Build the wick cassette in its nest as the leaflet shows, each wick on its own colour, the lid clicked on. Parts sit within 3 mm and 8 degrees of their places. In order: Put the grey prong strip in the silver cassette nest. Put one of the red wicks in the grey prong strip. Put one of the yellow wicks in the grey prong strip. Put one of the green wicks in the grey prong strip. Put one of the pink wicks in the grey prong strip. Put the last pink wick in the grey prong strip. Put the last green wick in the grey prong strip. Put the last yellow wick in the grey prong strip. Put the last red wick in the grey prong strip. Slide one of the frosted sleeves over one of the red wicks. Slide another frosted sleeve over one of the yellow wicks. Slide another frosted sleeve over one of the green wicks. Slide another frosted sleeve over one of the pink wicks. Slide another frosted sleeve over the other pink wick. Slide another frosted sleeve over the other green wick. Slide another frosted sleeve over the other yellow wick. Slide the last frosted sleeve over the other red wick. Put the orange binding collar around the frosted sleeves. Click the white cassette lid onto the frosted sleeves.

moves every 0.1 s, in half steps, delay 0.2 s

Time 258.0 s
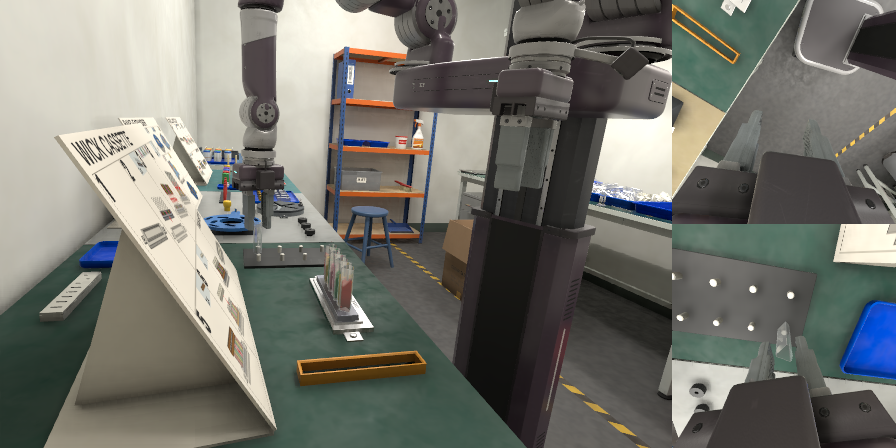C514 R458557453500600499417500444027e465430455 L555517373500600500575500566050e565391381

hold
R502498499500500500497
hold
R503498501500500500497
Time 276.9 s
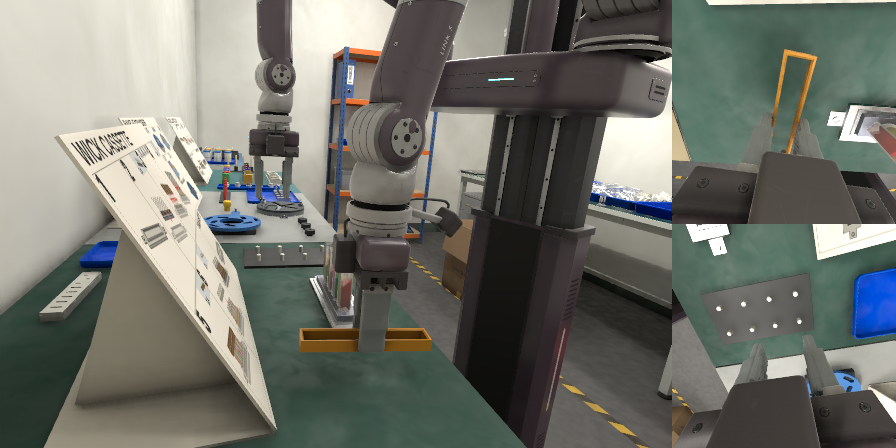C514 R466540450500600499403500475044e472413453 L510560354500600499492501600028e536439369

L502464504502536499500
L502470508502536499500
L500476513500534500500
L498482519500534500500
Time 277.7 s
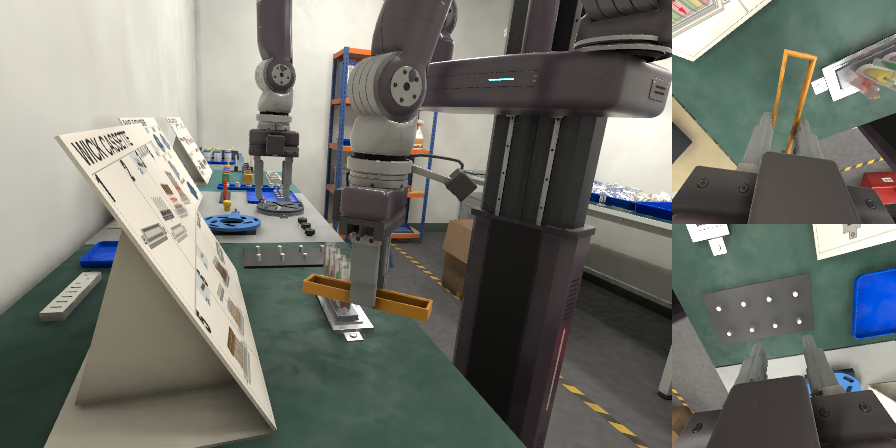C514 R466540450500600499403500475044e472413453 L509549359500600500544500590028e536429374

L498484523500534500500
L496488533500536500500
L494492543500536500500
L493496554500534500500
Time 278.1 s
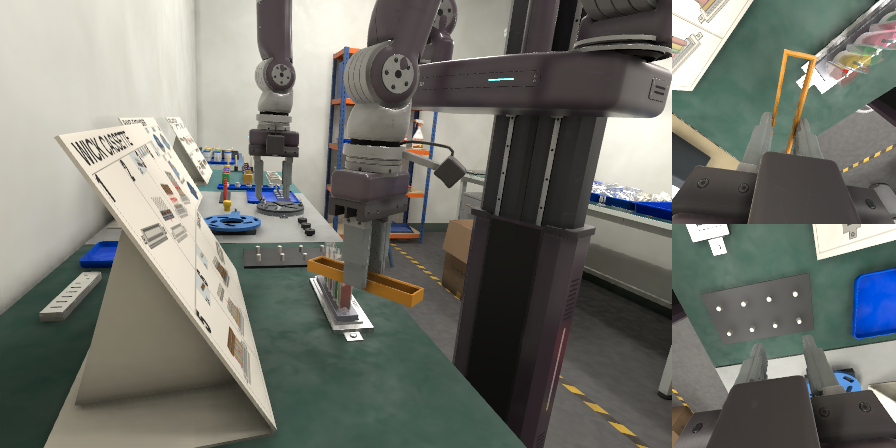C514 R466540450500600499403500475044e472413453 L508546364500600499566501575028e535425378

L490498563502534499500
L488498568502536499500
L488498568501536502500
L488498566501536502500
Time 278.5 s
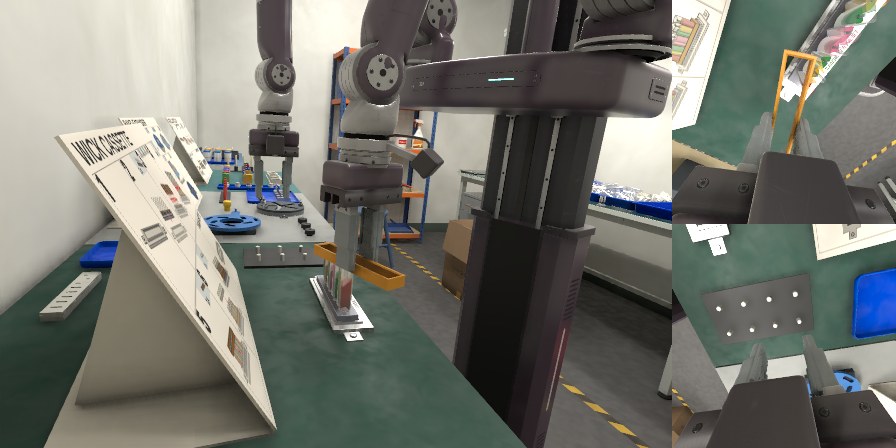C514 R466540451500600499403500475044e472413453 L505546376500600499583500556028e532425386

L487498564503534501500
L487500560502528499500
L486504554500520500500
L491506540501512502500
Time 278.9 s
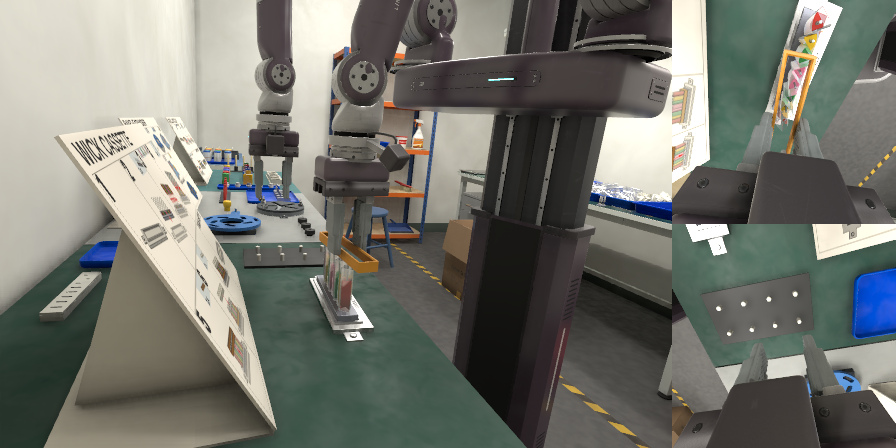C514 R466540451500600499403500475044e472413453 L502546390500600500595500532028e530425396

L498508528501506502500
L500508513
L502508504
hold
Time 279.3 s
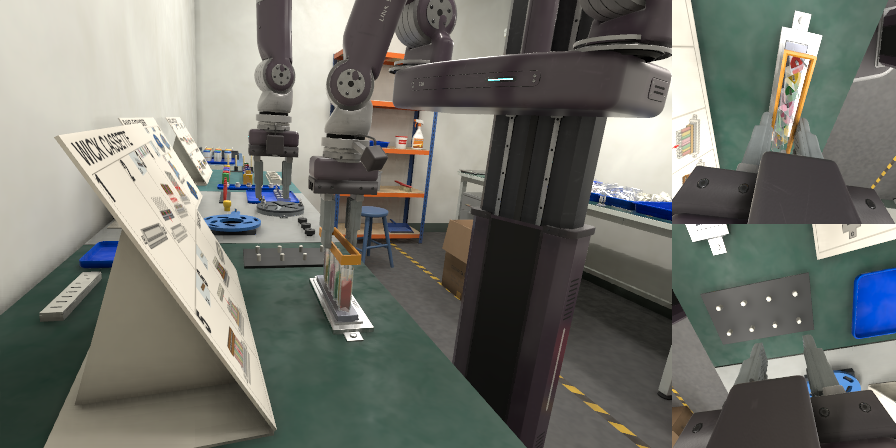C514 R466540451500600499403500475044e472413453 L500547398500600499597500524028e529427400

hold
hold
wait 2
L504498500
hold
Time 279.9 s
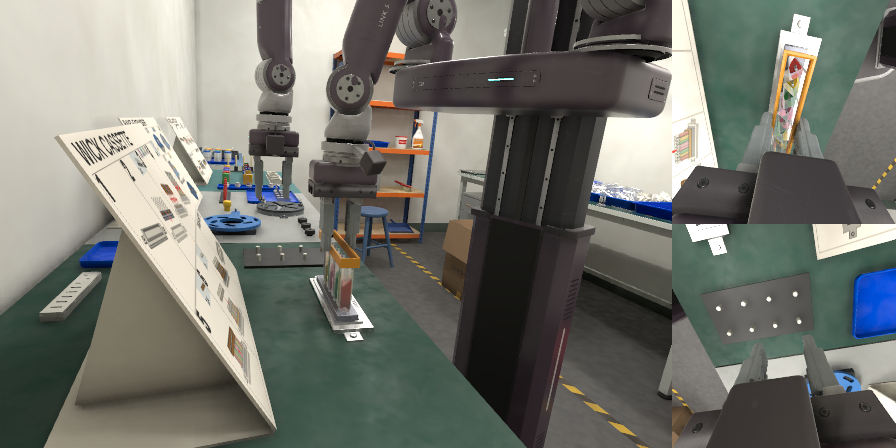C514 R466540451500600499403500475044e472413453 L500548398500600499597500525028e529427400

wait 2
L504500498
hold
L504502500
hold
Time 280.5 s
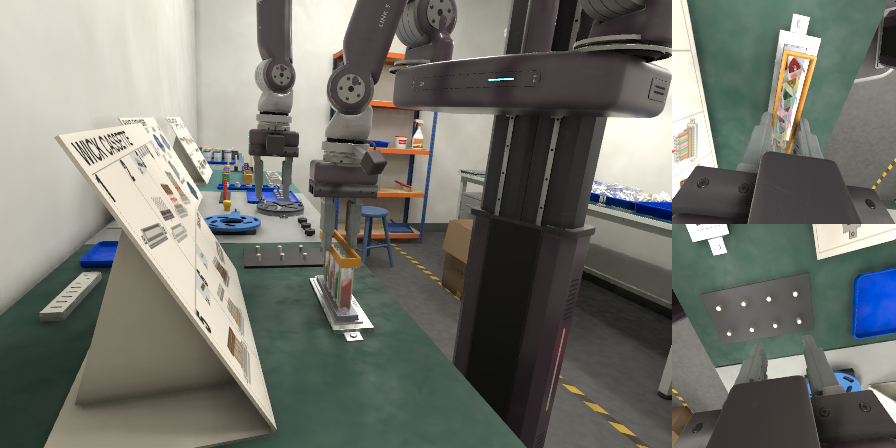C514 R466540451500600499403500475044e472413453 L500548398500600499597500525028e529427400

L505502502
hold
L503500501
hold
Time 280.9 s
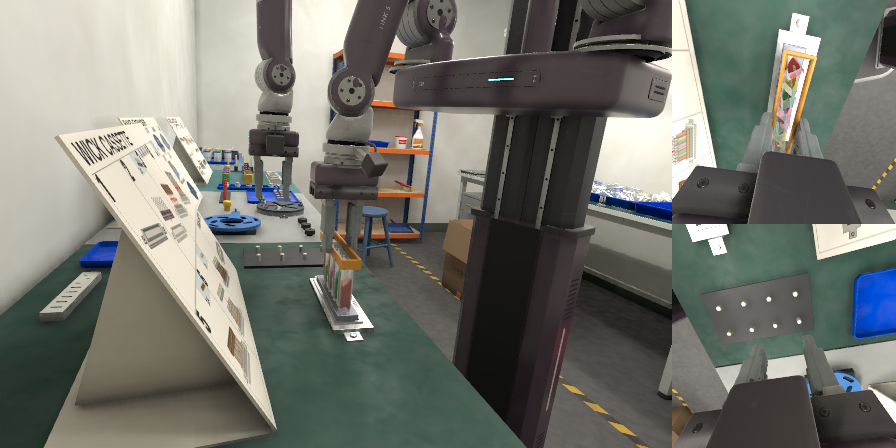C514 R466540451500600499403500475044e472413453 L501549398500600499597500525028e529428400

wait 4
L502500499
L501500497
hold
hold
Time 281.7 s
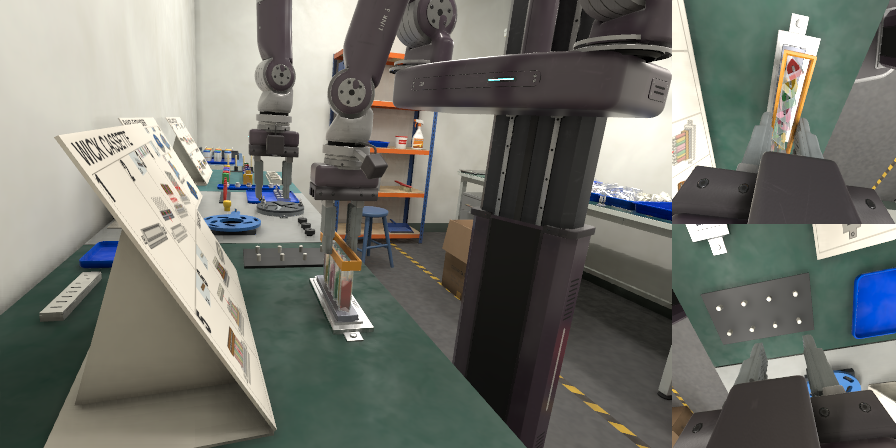C514 R466540451500600499403500475044e472413453 L501549398500600499597500525028e529428400

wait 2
L502500499
L502502499
hold
L502502499
L503502501
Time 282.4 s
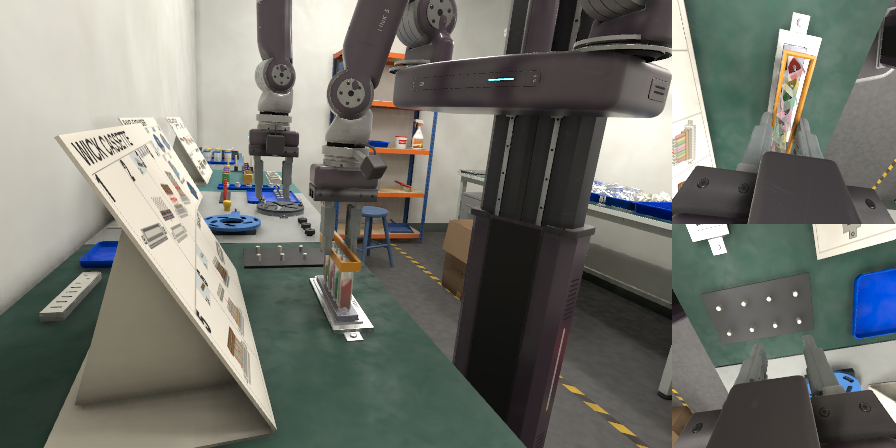C514 R466540451500600499403500475044e472413453 L500550398500600499597500525028e529429400

L503502501
L502502499
L502502499
hold
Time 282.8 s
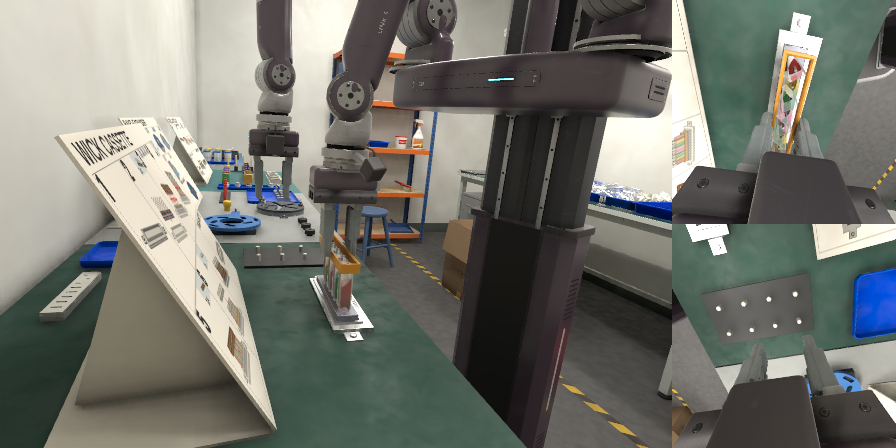C514 R466540451500600499403500475044e472413453 L500551398500600499597500525028e528429400

L503500501
hold
hold
hold
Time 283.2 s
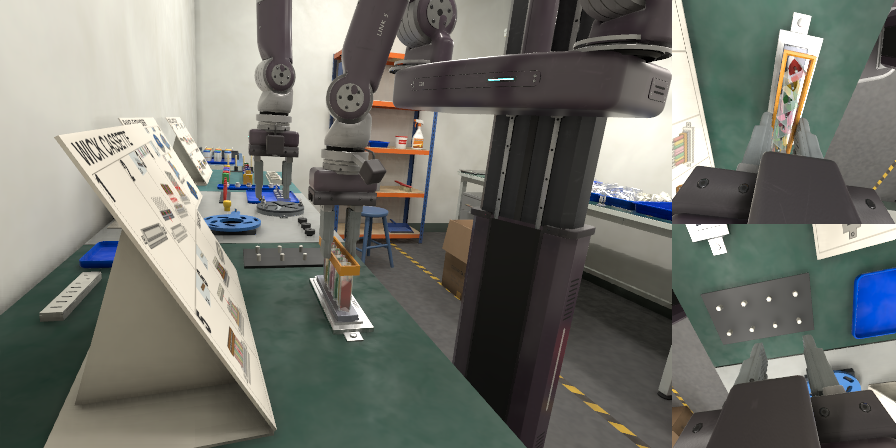C514 R466540451500600499403500475044e472413453 L500551398500600499597500525028e528430400

L504502498
L504506500
L504510500
L504510498
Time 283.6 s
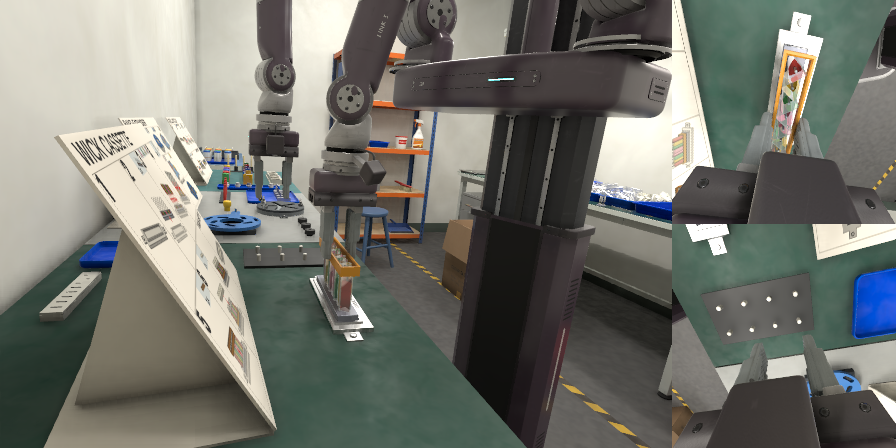C514 R466540451500600499403500475044e472413453 L500552398500600499597500525028e528431400

L502512499
L502514499
L500516500
L502516499
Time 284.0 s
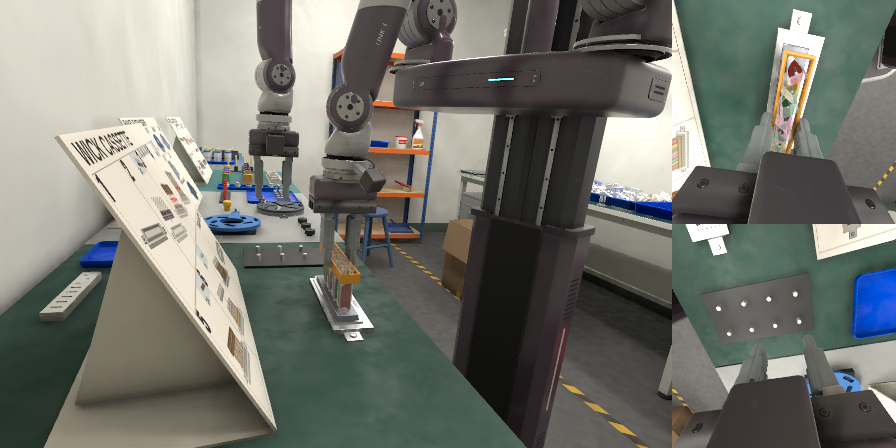C514 R466540451500600499403500475044e472413453 L500555398500600499597500525028e528433400

L502516499
L502514499
L503516501
L503516501
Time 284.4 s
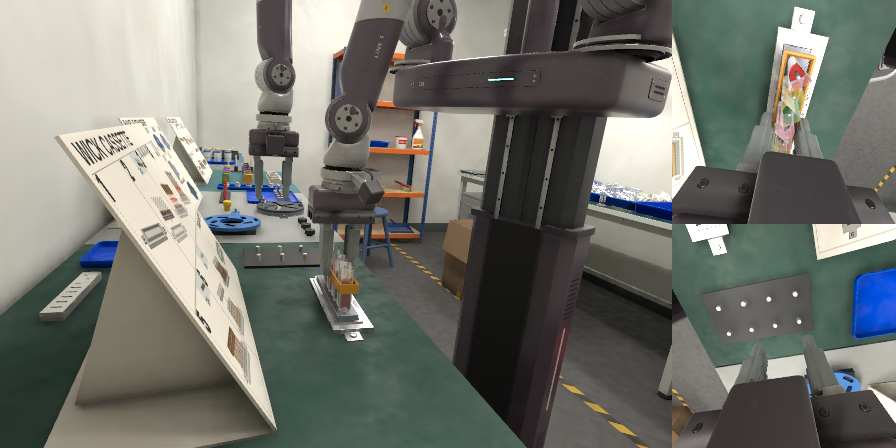C514 R466540451500600499403500475044e472413453 L500559398500600499597500525028e527437400

L503518501
L502518499
L504514498
L504508498
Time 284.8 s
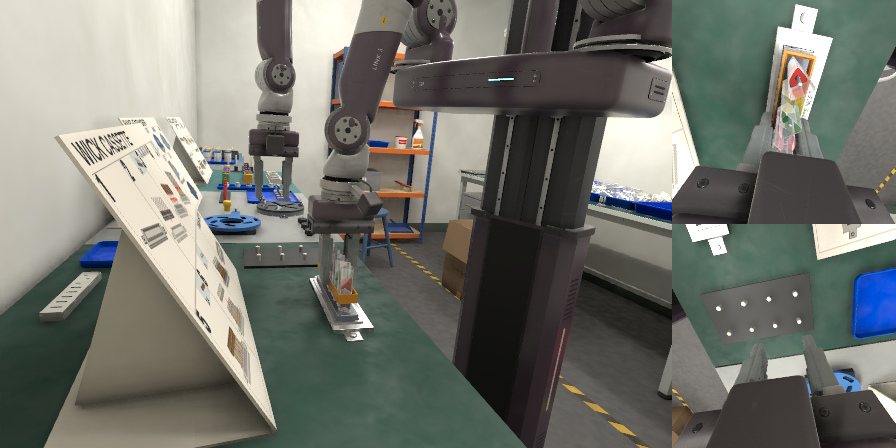C514 R466540451500600499403500475044e472413453 L500563398500600499597500525028e526441400

L504506500
L503504501
L502504499
L502504499
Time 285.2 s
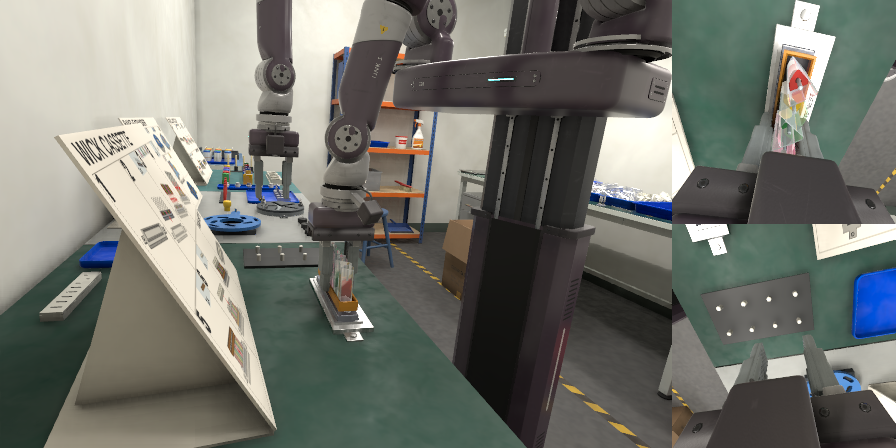C514 R466540451500600499403500475044e472413453 L500565398500600499597500525028e526443400

hold
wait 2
L504500500
L504502500500500500514
L502502499500500500512
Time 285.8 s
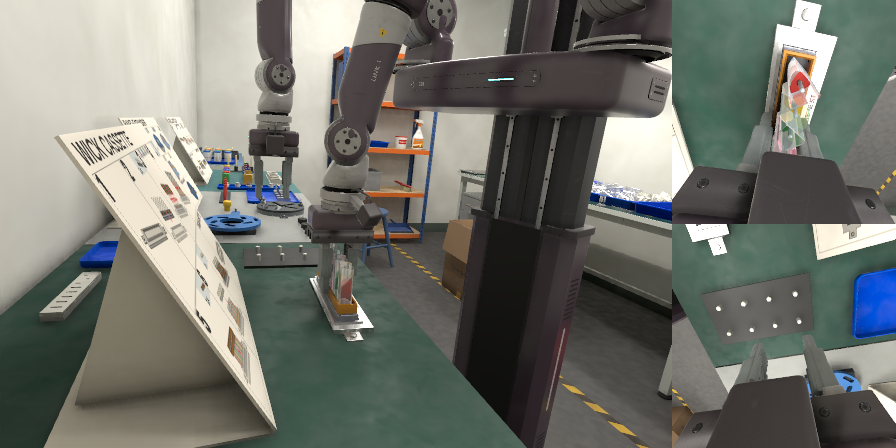C514 R466540451500600499403500475044e472413453 L500566398500600499597501525028e526443400

hold
L502498499
hold
hold
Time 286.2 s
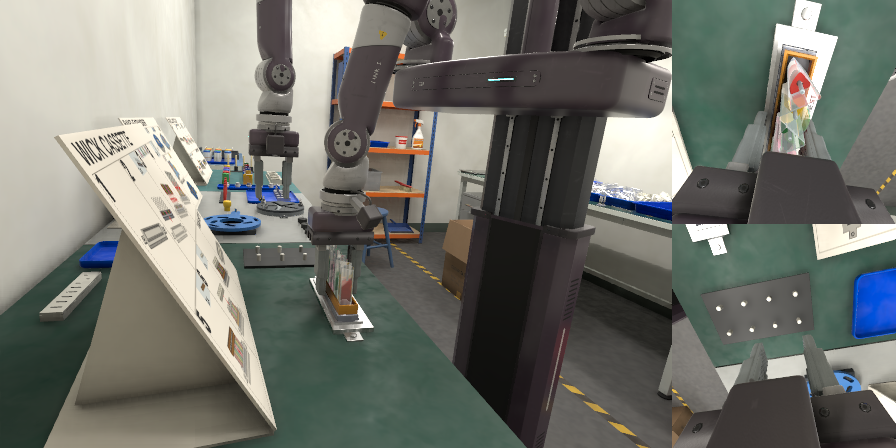C514 R466540451500600499403500475044e472413453 L500566398500600499597500525040e526444400

L502490499
L502480499
L504464500
L504450500
L502438499
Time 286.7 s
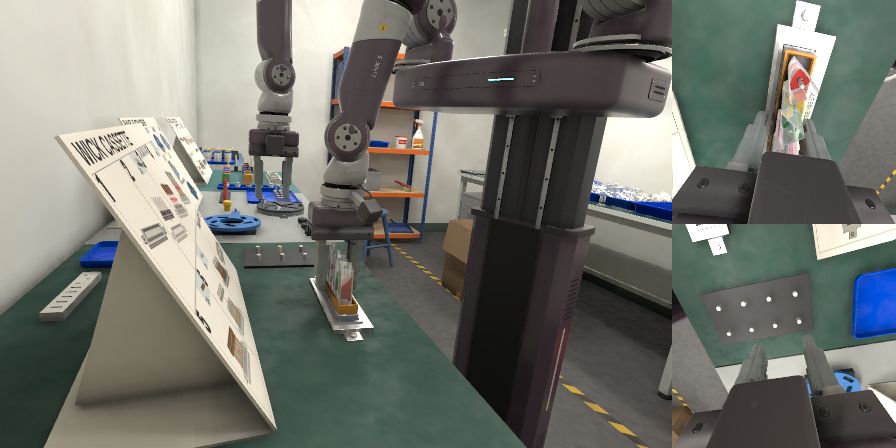C514 R466540451500600499403500475044e472413453 L500563397500600499597500525040e526442400

L502430499502500499503
L506424495
L514422487499500498509
L524420477499500498500
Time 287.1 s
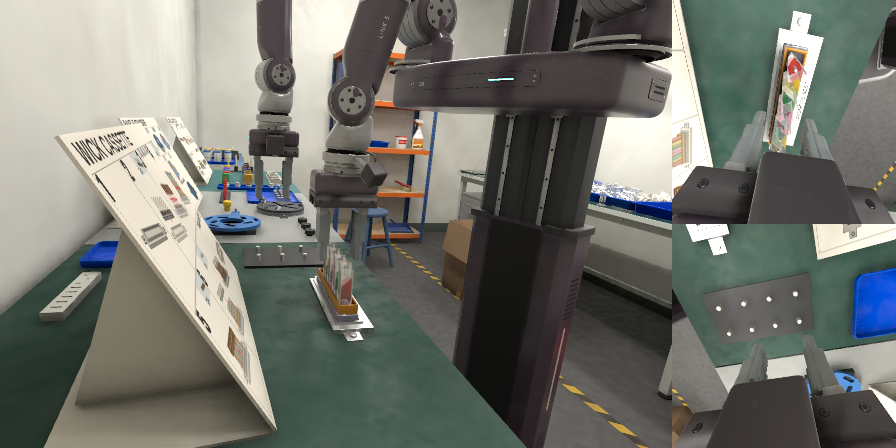C514 R466540451500600499403500475044e472413453 L501550397499600500597501525043e528430400

L533422468500500500506
L543428457
L553438450499500498505
L561446443e550450467
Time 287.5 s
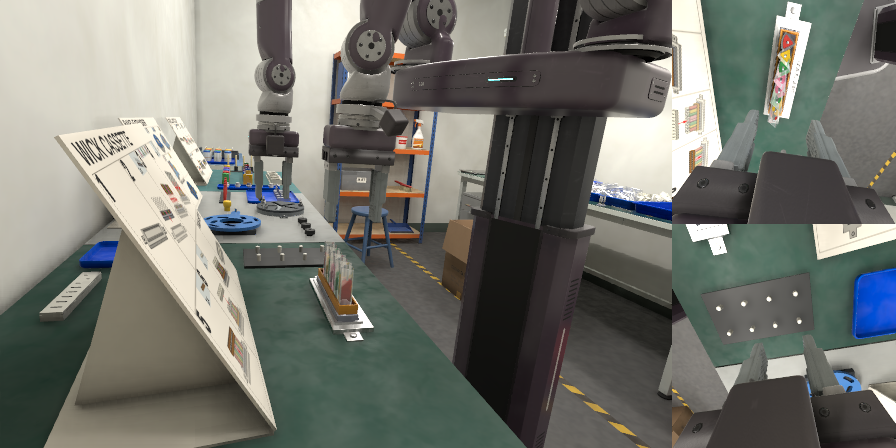C514 R466540451500600499403500475044e472413453 L507532391499600500597501525058e537411395

L563452443501500497505
L565454442
L564452440499500498505
L563454438
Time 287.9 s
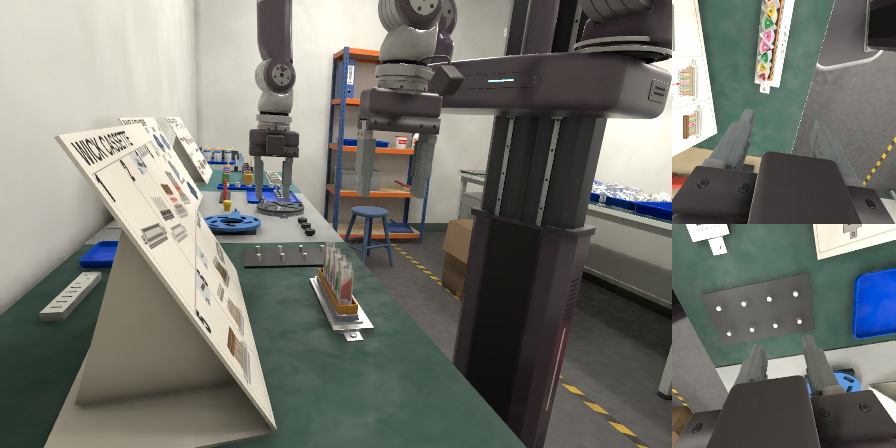C514 R466540451500600499403500475044e472413453 L520521379499600500597501525068e548400388

L563454438499500498505
L563454438
L560456440
L550466451
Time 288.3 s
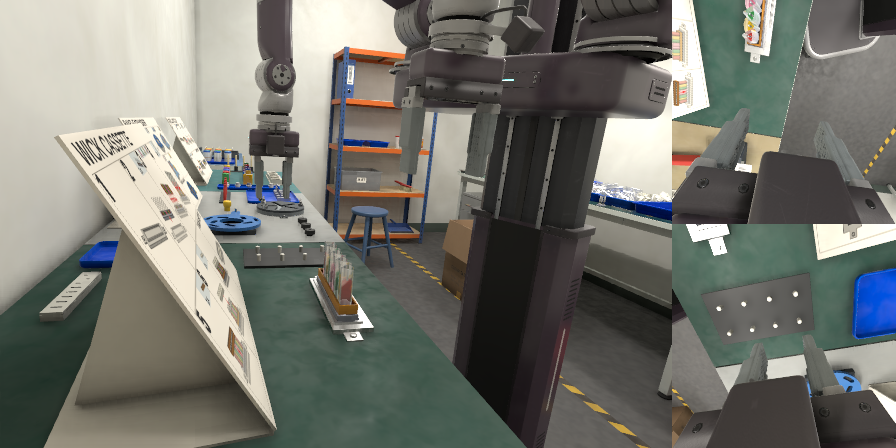C514 R466540451500600499403500475044e472413453 L533511366499600501597501525078e560392382

L536476465
L520486481
L508494494499500498505
hold
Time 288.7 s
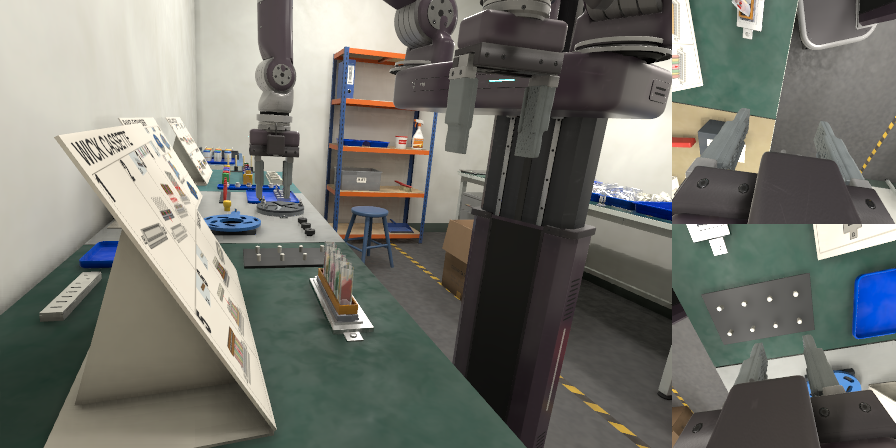C514 R466540450500600500403500475044e472413453 L540506358499600500597500525078e567388380

L502500499498500501497
hold
L503498501500500500500
hold
